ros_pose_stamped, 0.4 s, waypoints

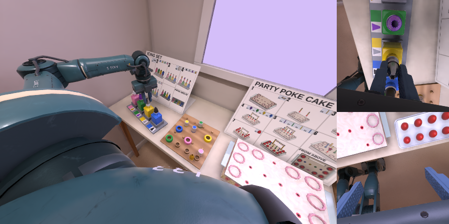R 300 -361 293, 0 0 -100, 0 -100 0, 110. L 391 425 143, 0 0 -100, 94 -34 0, 20. Base. Head 38 46. Camera 93 50 534, 55 43 -72, 62 -79 0
right_pose: {position: {x: 0.3003, y: -0.3609, z: 0.2927}, orientation: {x: -1.000, y: 0.000, z: 0.000, w: 0.000}}
right_gripper: {position: 0.1100}
left_pose: {position: {x: 0.3906, y: 0.4251, z: 0.1431}, orientation: {x: 0.819, y: 0.574, z: 0.000, w: 0.002}}
left_gripper: {position: 0.0195}
base: {forward: 0.0000, left: 0.0000, turn_left: 0.000}
head: {pan: 0.664, tilt: 0.804}

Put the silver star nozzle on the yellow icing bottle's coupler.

left_pose: {position: {x: 0.3906, y: 0.4256, z: 0.1330}, orientation: {x: 0.870, y: 0.493, z: 0.000, w: 0.002}}
left_gripper: {position: 0.0149}
base: {forward: 0.0000, left: -0.0002, turn_left: 0.000}
head: {pan: 0.662, tilt: 0.804}
